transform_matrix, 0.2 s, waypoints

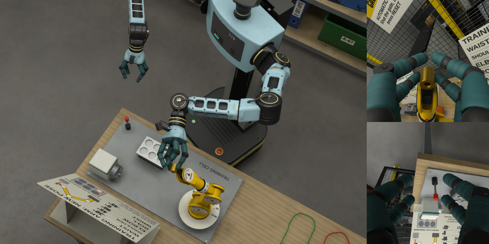R 479 -173 1031, 34 25 -91, -58 82 0, 42, tips 19 -29 131, 19 29 131, -19 29 131, -19 -29 131. L 659 340 1309, 71 70 -12, 43 -56 -71, 4, tips 19 13 128, 19 -8 127, -19 -18 131, -19 17 131. Camera 1012 800 2837, -29 -33 -90, -80 60 3
right matrix: -0.742 -0.576 0.342 0.479 -0.522 0.817 0.245 -0.173 -0.421 0.004 -0.907 1.031; gripper: 0.042; thumb: 0.019 -0.029 0.131; index: 0.019 0.029 0.131; middle: -0.019 0.029 0.131; ring: -0.019 -0.029 0.131
left matrix: 0.558 0.433 0.708 0.659 -0.450 -0.559 0.696 0.340 0.697 -0.707 -0.118 1.309; gripper: 0.004; thumb: 0.019 0.013 0.128; index: 0.019 -0.008 0.127; middle: -0.019 -0.018 0.131; ring: -0.019 0.017 0.131

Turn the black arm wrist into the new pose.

right matrix: -0.742 -0.576 0.343 0.478 -0.522 0.817 0.244 -0.173 -0.421 0.003 -0.907 1.031; thumb: 0.019 -0.029 0.130
left matrix: 0.505 0.432 0.747 0.650 -0.504 -0.555 0.662 0.336 0.701 -0.710 -0.063 1.308; gripper: 0.003; thumb: 0.019 0.009 0.127; index: 0.019 -0.003 0.125; middle: -0.019 -0.001 0.124; ring: -0.019 0.000 0.124
